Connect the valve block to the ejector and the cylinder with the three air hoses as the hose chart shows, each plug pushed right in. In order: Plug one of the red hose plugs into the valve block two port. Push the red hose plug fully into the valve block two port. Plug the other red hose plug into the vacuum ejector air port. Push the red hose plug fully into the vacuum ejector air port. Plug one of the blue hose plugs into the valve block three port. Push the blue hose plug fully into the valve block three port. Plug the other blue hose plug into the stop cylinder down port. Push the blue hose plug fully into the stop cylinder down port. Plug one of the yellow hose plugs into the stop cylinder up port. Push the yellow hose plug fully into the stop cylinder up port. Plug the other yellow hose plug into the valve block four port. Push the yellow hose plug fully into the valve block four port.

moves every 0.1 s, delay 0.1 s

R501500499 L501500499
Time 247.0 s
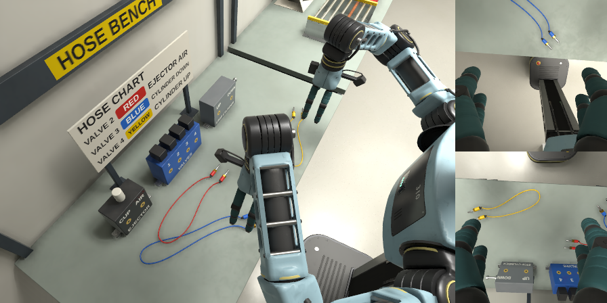C556 R575649397500600500453500411112t519434631i519566631m481566631r481434631e632628434 L522641317500600500546500589111t519566631i519434631m481434631r481566631e537620250

B501499496
B503497486
B506494472
B509490459
L502499504 B512487447
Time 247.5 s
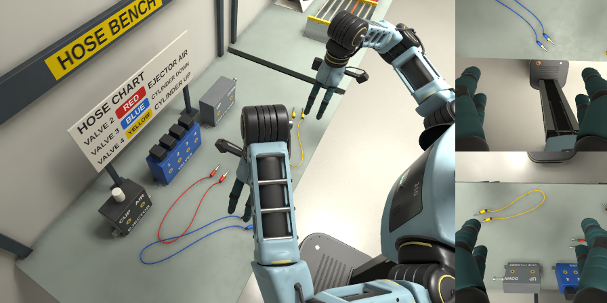C556 R580649404501600500447500415112t519434631i519566631m481566631r481434631e640628438 L522641328500600500553500585111t519566631i519434631m481434631r481566631e532620261

B514485437
B515484429
B516482425
B516481423
B516482424
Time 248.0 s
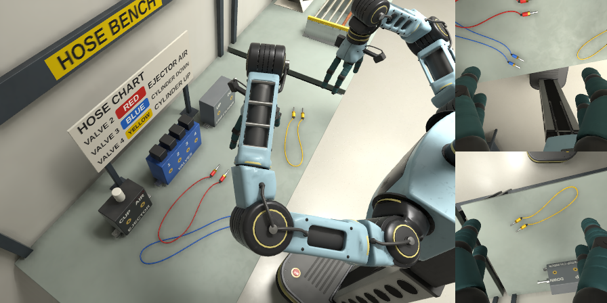C556 R604649430500600500427500431112t519434631i519566631m481566631r481434631e670628446 L528641370500600500572500569111t519566631i519434631m481434631r481566631e521620302

R502499500 B515483428
B514484435
B513486444
B510490454
B507493467
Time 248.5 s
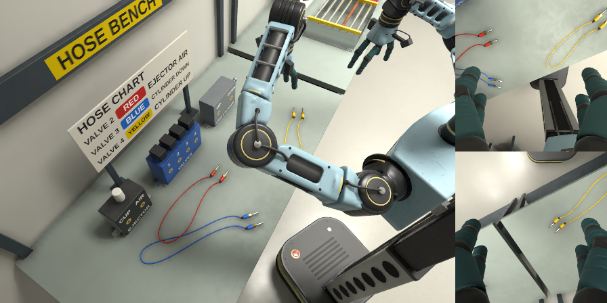C556 R630649446500600499414500449112t519434631i519566631m481566631r481434631e698628447 L543641405500600499586500551111t519566631i519434631m481434631r481566631e520620340

B504496481
hold
hold
hold
hold
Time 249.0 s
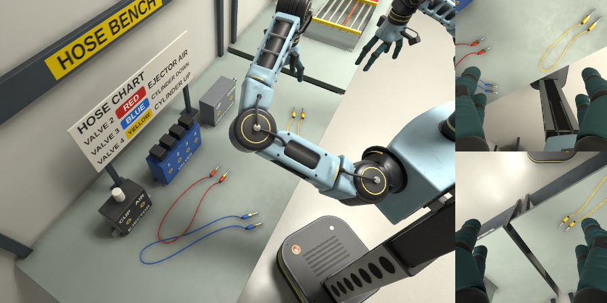C556 R633649447500600500412500452112t519434631i519566631m481566631r481434631e702628447 L545641409500600500588500548111t519566631i519434631m481434631r481566631e521620346

hold
hold
hold
hold
L494508495500496500500t500495500i500505500m500505500r500495500e497502493
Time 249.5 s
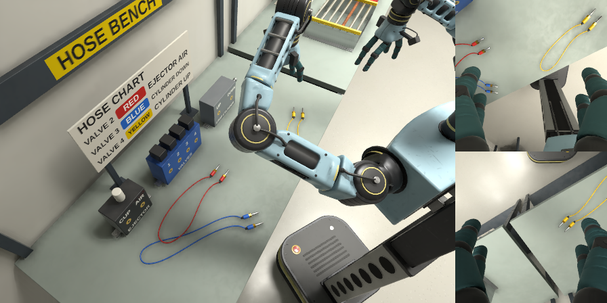C556 R633649448500600500412500452112t519434631i519566631m481566631r481434631e702628447 L545641410500600500588500548111t519566631i519434631m481434631r481566631e521620346

L487517492500492500500t500488500i500512500m500512500r500488500e495501484
L478528488500486500500t500488500i500512500m500512500r500488500e492502473
L471534484501481501500t500489500i500511500m500511500r500489500e491506468
L465539480502473501500t500489500i500511500m500511500r500489500
L462542478502466502500t500489500i500511500m500511500r500489500
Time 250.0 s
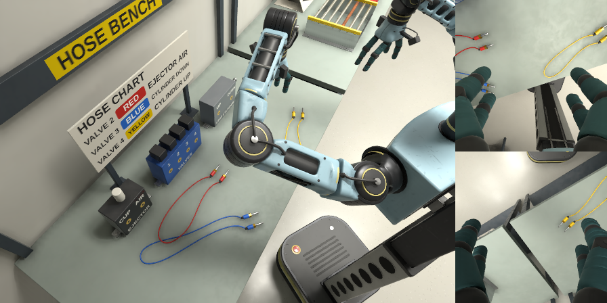C556 R633649448500600499412500452112t519434631i519566631m481566631r481434631e702628447 L535653405499600500574500567085t519550631i519449631m481449631r481551631e517623334

L462542477502461503500t500489500i500511500m500511500r500489500
L463542476502459504500t500489500i500511500m500511500r500489500
L464541476501459504500t500489500i500511500m500511500r500489500
L465541476501459504500t500488500i500511500m500511500r500489500
L465541476500459505500t500488500i500512500m500512500r500488500
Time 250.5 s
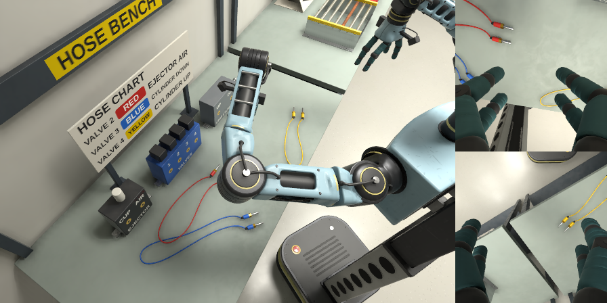C556 R633649447500600499412500452112t519434631i519566631m481566631r481434631e702628447 L518672395494600501522500598052t519533631i519465632m481465632r481536631e515632319

L466541476500458505500t500495500i500511500m500511500r500489500
L467540476500459505500t500495500i500506500m500506500r500494500
L468540476499459505500t500498499i500502499m500502499r500498499
L469540477498459505500t500493498i500508498m500508498r500492498
L469540478498459504500t500499500i500502500m500502500r500498500
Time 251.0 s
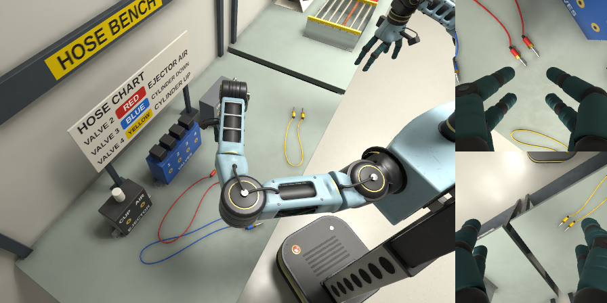C556 R633649447500600500412500452112t519434631i519566631m481566631r481434631e702628447 L503691384489599495459500591033t519524631i519475631m481475631r481525631e515638311

L472540479498461504500
L475539482498464503500
L483539486498471502500
L490537491499479502500
L497531495499487502500
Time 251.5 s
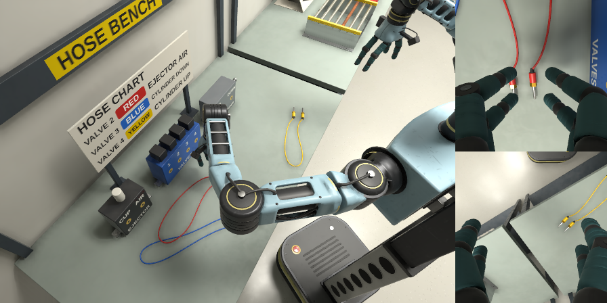C556 R633649447500600500412500452112t519434631i519566631m481566631r481434631e702628447 L493709377491599486420501560032t519524631i519476631m481476631r481524631e515642311

L500522498500492501500
L501512499
hold
hold
hold
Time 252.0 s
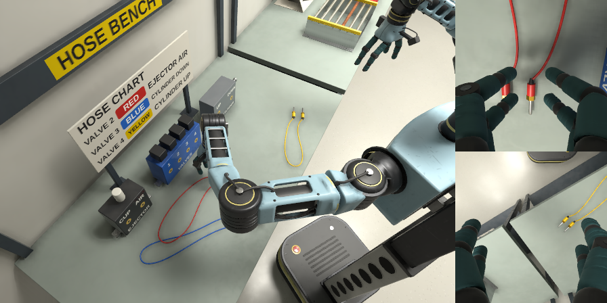C556 R633649447500600500412500452112t519434631i519566631m481566631r481434631e702628447 L492715377491598485416500554032t519524631i519476631m481476631r481524631e515643312

hold
hold
L501498500
L502498500
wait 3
L501502500t500495500i500506500m500506500r500494500
L500506500500501501500t500496499i500506499m500506499r500495499
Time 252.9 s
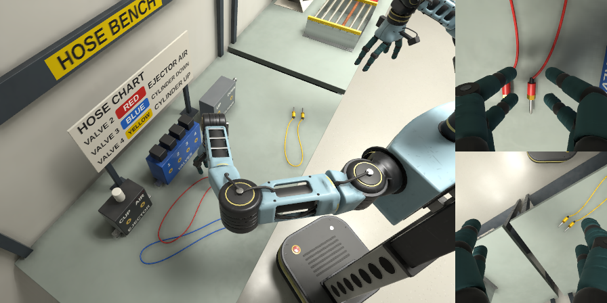C556 R633649447500600500412500452112t519434631i519566631m481566631r481434631e702628447 L492715377491598485416500554030t519523631i519477631m481477631r481524631e515643312

L500512499500502501500t500496500i500505500m500505500r500495500
L500517499500502500500t500497499i500505498m500505498r500495498
L501518499t500501500i500501500m500501500r500499500
L501516500t500499500e499501505
L501512500e499499505
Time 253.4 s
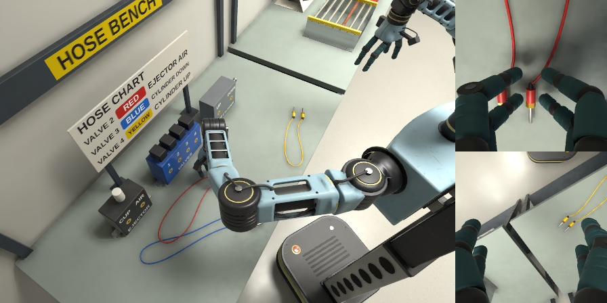C556 R633649447500600500412500452112t519434631i519566631m481566631r481434631e702628447 L492722377491598485417500556021t519519631i519482631m481482631r481518631e515644314

L501508500
L501504500
hold
hold
Lt500496500i500505500m500504500r500496500
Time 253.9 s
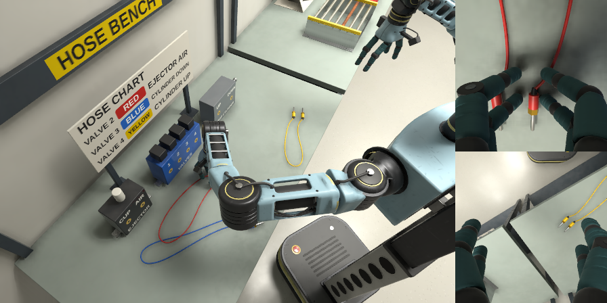C556 R633649447500600500412500452112t519434631i519566631m481566631r481434631e702628447 L492723377490599486417500555020t519518631i519481631m481482631r481519631e515644314

hold
Lt500496500i500505500
L501503499t500496500i500505500m500504500r500496500
Lt500496500i500505500
Lt500496500i500505500m500504500r500496500
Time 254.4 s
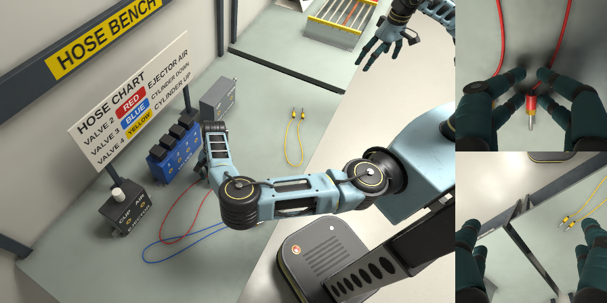C556 R633649447500600500412500452112t519434631i519566631m481566631r481434631e702628447 L492723377491599486417500556007t519512631i519488631m481485631r481515631e515644314

Lt500496500i500505500
Lt500496500i500505500m500504500r500496500
Lt500496500i500505500m500499500r500501500
Li500502500m500499500r500501500
Lt500498499i500504498m500505499r500495499
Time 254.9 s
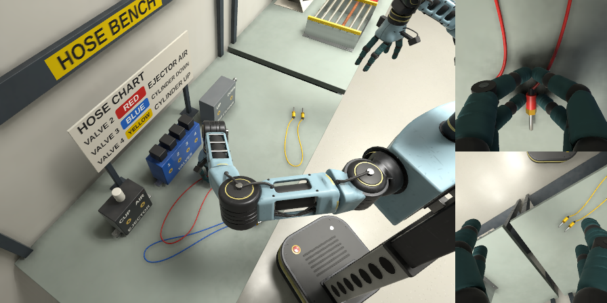C556 R633649447500600500412500452112t519434631i519566631m481566631r481434631e702628447 L492723377491599486417500555000t519507631i519493632m481486630r481514630e515644314

Lt500495497i500509495m500510497r500490497
Lt500493496i500512493m500513495r500487495
hold
L501501499
Lm500511496r500489496
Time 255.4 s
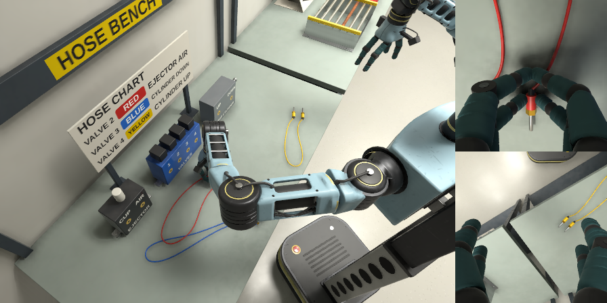C556 R633649447500600500412500452112t519434631i519566631m481566631r481434631e702628447 L492723377491599486417500555000t519506630i519495630m481488630r481513630e515644314

L501500499
L501497498
L501493498
L501487499
L501482500
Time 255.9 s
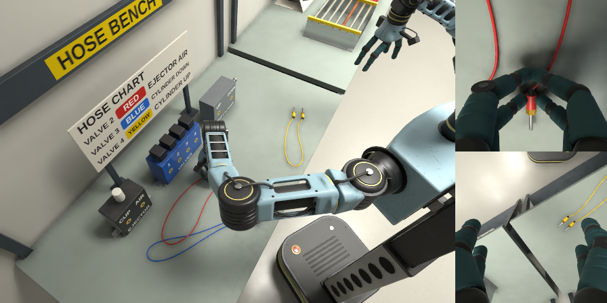C556 R633649448500600500412500452112t519434631i519566631m481566631r481434631e702628447 L492721377490598486417500556000t519506630i519495630m481488630r481513630e515644314

L501478500
L501476500
L501482500
hold
hold
